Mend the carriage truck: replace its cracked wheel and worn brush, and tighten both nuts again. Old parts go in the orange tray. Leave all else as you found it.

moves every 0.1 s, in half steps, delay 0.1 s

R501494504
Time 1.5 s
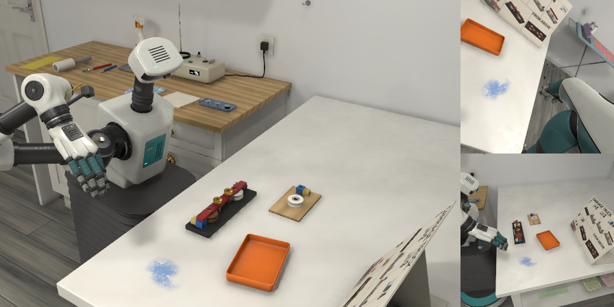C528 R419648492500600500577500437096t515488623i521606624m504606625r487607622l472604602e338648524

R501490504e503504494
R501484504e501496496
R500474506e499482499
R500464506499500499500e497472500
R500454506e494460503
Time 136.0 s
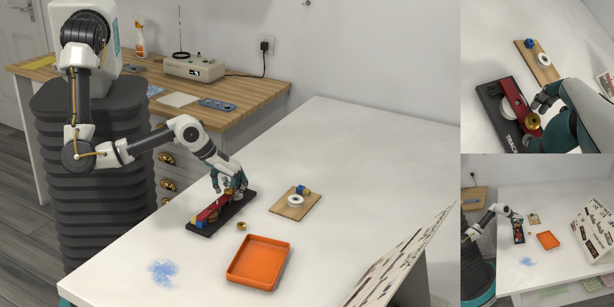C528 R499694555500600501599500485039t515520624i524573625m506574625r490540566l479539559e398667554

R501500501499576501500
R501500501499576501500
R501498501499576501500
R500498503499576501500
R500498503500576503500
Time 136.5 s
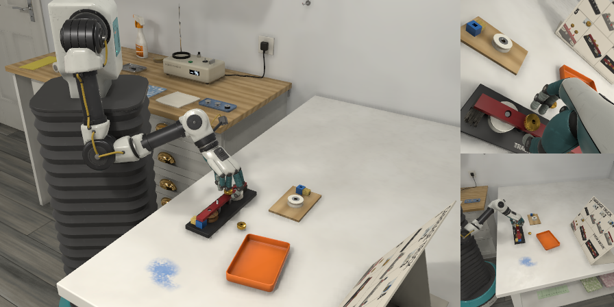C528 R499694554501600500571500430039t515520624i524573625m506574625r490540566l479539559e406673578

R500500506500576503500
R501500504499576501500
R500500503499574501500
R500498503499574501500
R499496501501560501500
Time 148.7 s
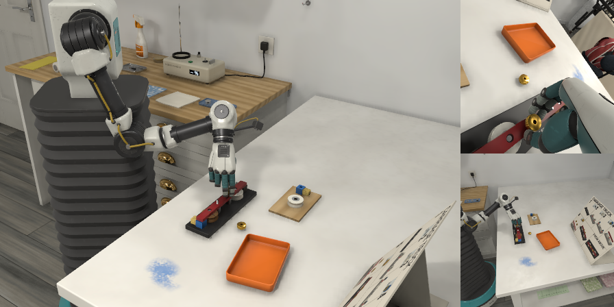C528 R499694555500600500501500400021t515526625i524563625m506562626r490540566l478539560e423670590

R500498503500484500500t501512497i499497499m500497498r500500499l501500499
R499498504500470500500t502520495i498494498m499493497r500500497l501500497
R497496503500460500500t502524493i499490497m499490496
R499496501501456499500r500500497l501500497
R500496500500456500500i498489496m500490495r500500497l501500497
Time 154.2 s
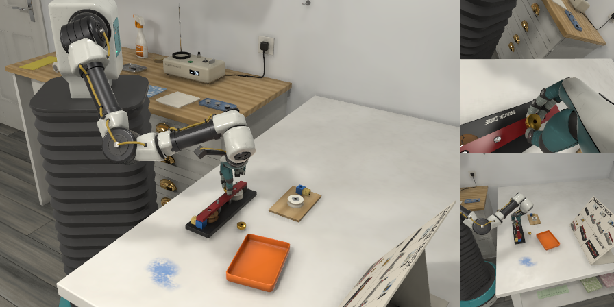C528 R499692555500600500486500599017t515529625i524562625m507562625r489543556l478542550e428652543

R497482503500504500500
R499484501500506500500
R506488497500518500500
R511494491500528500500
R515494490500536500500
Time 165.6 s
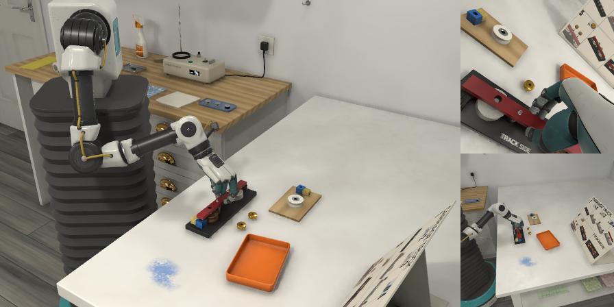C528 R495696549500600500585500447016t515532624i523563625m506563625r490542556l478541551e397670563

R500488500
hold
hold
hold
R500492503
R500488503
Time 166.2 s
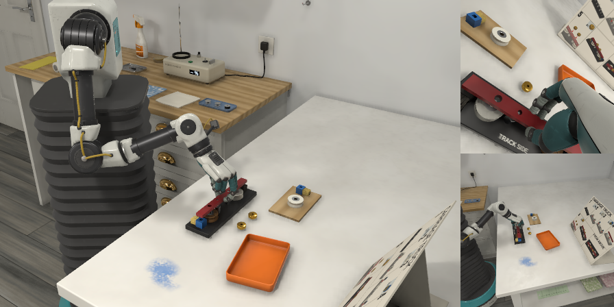C528 R495695549500600500585500447016t515531624i523563625m506563625r490543556l478542551e398670562

R500486503
R500486503
R499486504
R499486504
R499484504
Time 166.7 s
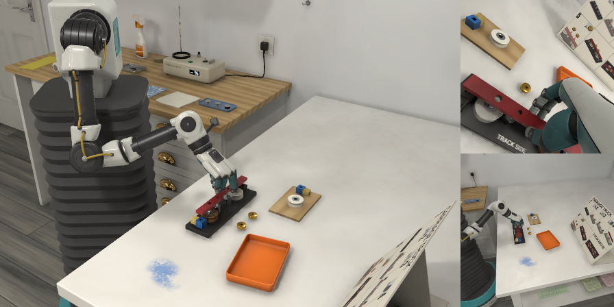C528 R495692549500600500584500447016t515532624i523563625m506563625r490543556l478542551e398670561

R500480497
R504482479
R507488456
R507496442t502528489
R505498438
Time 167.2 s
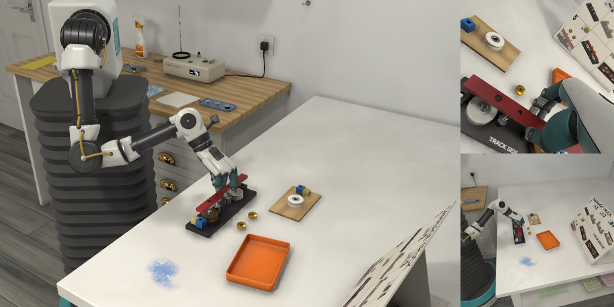C528 R496689543500600500585500447016t515532624i523563625m506563625r490543556l478542551e398665550

R507496439
R507494439
R507496442
R502498443
R491502443
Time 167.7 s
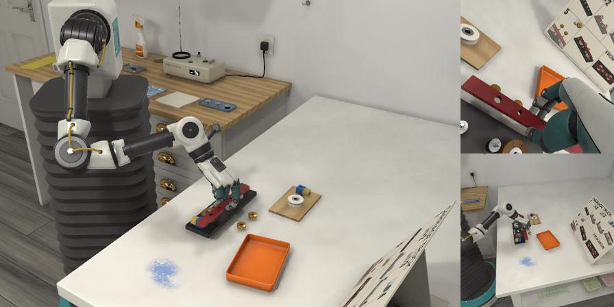C528 R497689528500600500585500447016t514532624i523563625m506563625r490543556l478542551e397652532

R477504444
R467506448
R464506448e478372422
R466506452
R474504463e522344438
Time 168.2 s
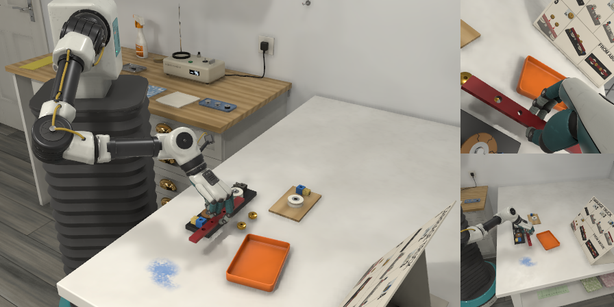C528 R491692514500600500584500446016t514532624i523563625m506563625r490543556l478542551e391624514

R486504483
hold
hold
hold
hold
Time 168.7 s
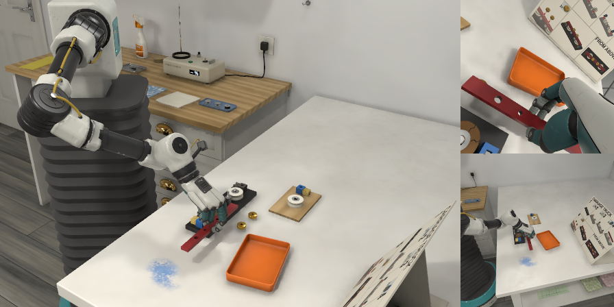C528 R489693511500600500584500447016t514532624i523563625m506563625r490543556l478542551e394612509

R506502486500496500500
R511510469500490500500
R512516459500488500500
R512518459500486500500
R507520465500488500500
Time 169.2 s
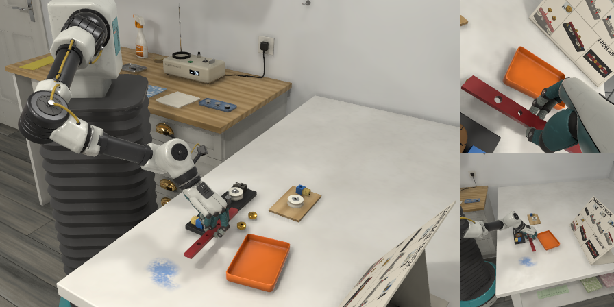C528 R490695505500600500588500452016t514532624i523563625m506563625r490543556l478542551e392620512

R500524469500488500500
R494524472500490500500
R494522472499490499500
R496518482
R496516493
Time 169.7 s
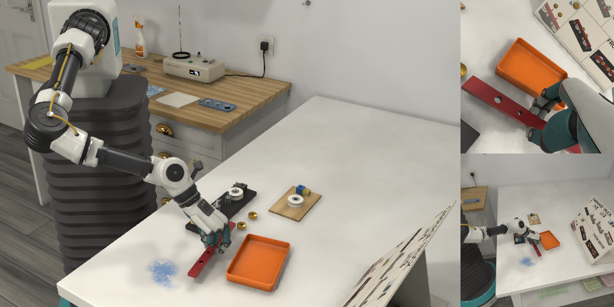C528 R490702497500600500592500460016t514532624i523563625m506563625r490543556l478542551e391626515

R499512501
R500512503500500500500
R500508503
R500502503
R500500503
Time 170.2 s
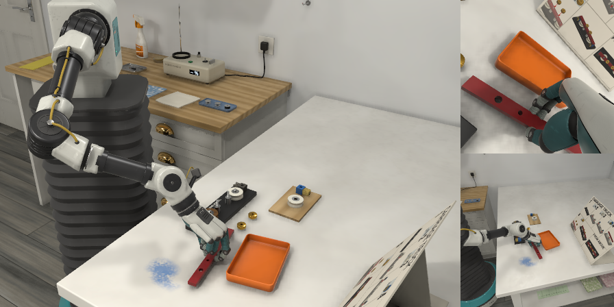C528 R490705496500600500592500461016t514532624i523563625m506563625r490543556l478542551e391631517

R500502503
R500502503
R500500503
R500498503
hold
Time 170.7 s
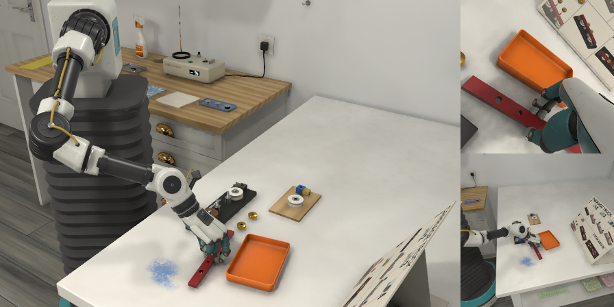C528 R490706497500600500592500461016t514532624i523563625m506563625r490543556l478542551e391633518

hold
Rt501514495i500494498m500493497
Rt500499500i500499500m500499500
Rt500498500i500502500m500502500
Rt500496500i499504500m500504500
Rt500491500i500509500m500509500r500499502l500499501
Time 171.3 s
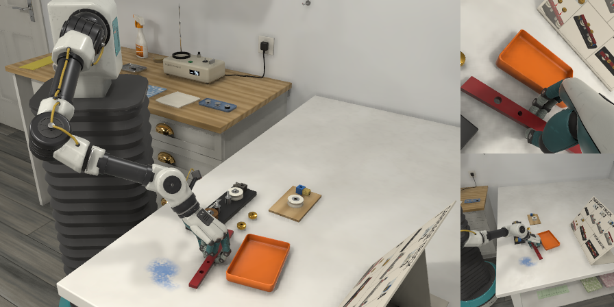C528 R490706497500600500592500461022t514529624i523565625m506566625r490543556l478542551e391633518

Rt501490500r500498506l501497503
Ri501504500m500504500r500499504l501498505
Rt501499500
Rr500499505l500500502
Rr500499505l500500502
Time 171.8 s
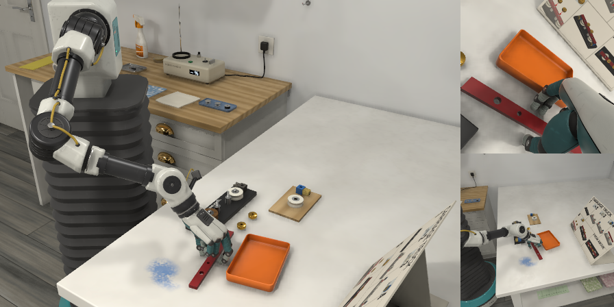C528 R490706497500600500592500461037t515520624i524572625m506572625r490541561l479539556e391633518

Rt500502500r500499504
Rr500500502l500500502
hold
Rl501500502
R501488501
R501478501t501501500
R501470501t501500500
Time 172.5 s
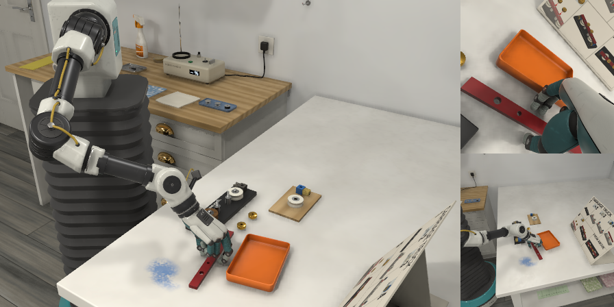C528 R490705496500600500592500461035t515522625i524572625m506572625r490540566l479539559e391631517

R500468506t500499500
R506466523500502500500
R509462540500504500500
R510460552500506500500
R509462551
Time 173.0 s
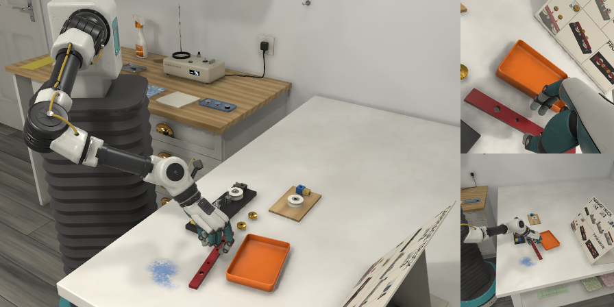C528 R491698501500600500591500459036t515521625i524572625m506572625r490540566l479539559e392622513

R506474534
hold
R500496503
hold
hold
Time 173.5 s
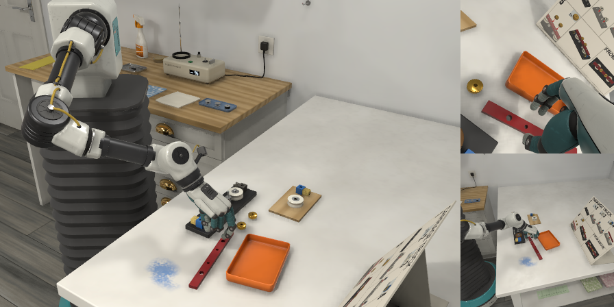C528 R492694506500600500591500458036t515521625i524572625m506572625r490540566l479539559e393620512

R502492527500504500500t500488500i500512500m501512500
R502488549500506500500
R500486565500508500500
R500486562500506500500i500503500m500503500
R500486565500506500500
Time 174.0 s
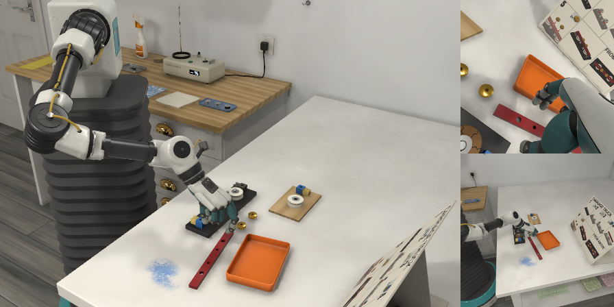C528 R492693515500600500589500454059t515510625i524583625m507584625r490540566l479539559e391630516

R500486565500506500500
R489494562500508500500
R478502560499508501500
R469508557499508501500
R469508551500508500500
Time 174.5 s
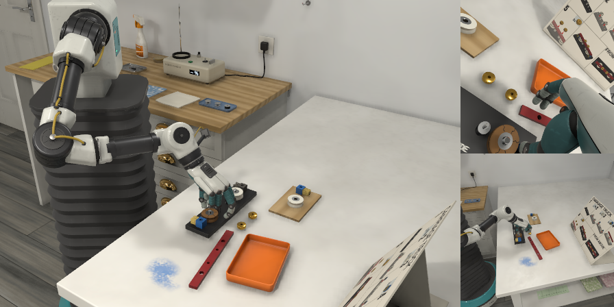C528 R490692529500600500586500449060t515509625i524584625m507585625r490540566l479539559e388647529

R480506534
hold
hold
hold
hold
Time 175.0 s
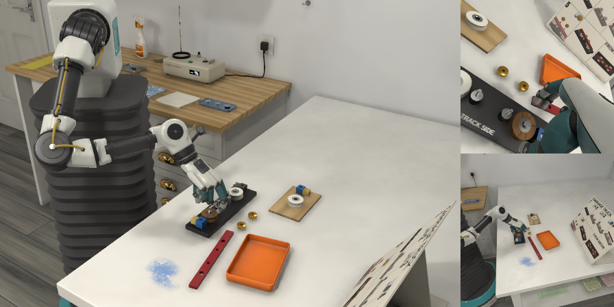C528 R486693535500600500584500446060t515509625i524584625m507585625r490540566l479539559e386651533

hold
hold
R501498504
hold
hold
hold
